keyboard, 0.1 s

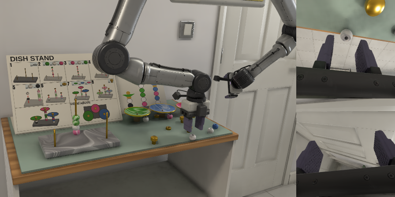R 433 379 1521, -12 47 87, -6 -88 46, 94. L 191 422 1060, 0 100 0, 88 0 47, 41. Base. Camera 1304, 2 29 96, 100 -5 0

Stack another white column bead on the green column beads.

L> d1 f11
